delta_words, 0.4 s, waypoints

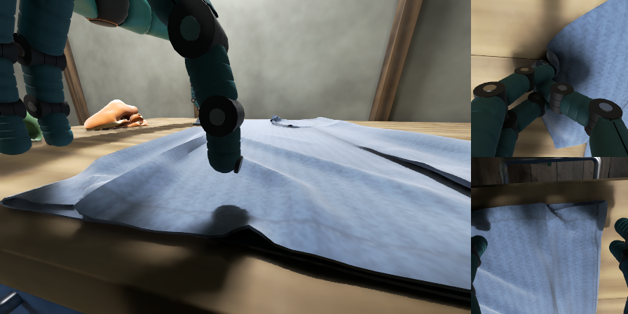R -74 16 95, -3 100 1, -98 -3 22, 121, tips 0 -70 146, 12 69 147, -12 67 147. L -118 17 611, -1 100 1, 98 1 -21, 0, tips 0 -4 140, 12 -4 146, -12 9 140. Base. Head 25 18. Camera 879, 0 31 95, 100 0 0

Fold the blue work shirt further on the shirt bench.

R left 23 away 5 tipright 1 close 30t500514500i500480500m500481500 L right 0t500481487i500523486m500509494 B500500500 E500500
